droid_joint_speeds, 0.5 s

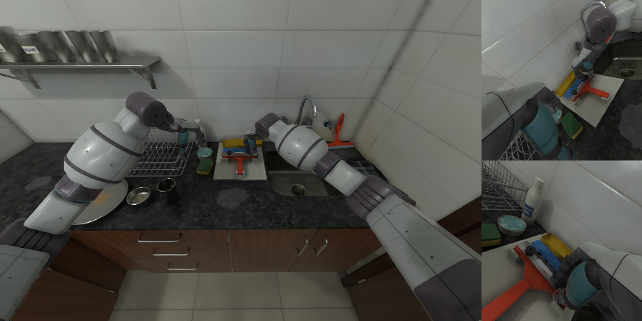R joints 77 25 -59 77 44 -64 24, 890 -57 75, 0 0 -100, 94 34 0, 20, tips 22 39 153, 34 80 155, 9 80 154. L joints 63 41 -30 110 52 -85 15, 728 207 217, 0 0 -100, -91 42 0, 87, tips 22 -5 153, 30 -111 155, 6 -112 154. Torso joints 507. Base. Head 0 42. Camera 181 0 644, 74 0 -67, 0 -100 0

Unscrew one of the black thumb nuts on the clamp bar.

[-0.02, -0.28, 0.02, -0.06, -0.82, -0.83, 1.55, 0.76, 0.000, -0.009, 0.000, 0.000, 0.009, 0.000, 0.000, 0.009, 0.000, 0.00, 0.00, 0.00, 0.00, 0.00, 0.00, 0.00, 0.27, 0.000, 0.000, 0.000, 0.000, 0.000, 0.000, 0.000, 0.000, 0.000, 0.001, 0.000, 0.000, 0.000, 0.00, 0.00]
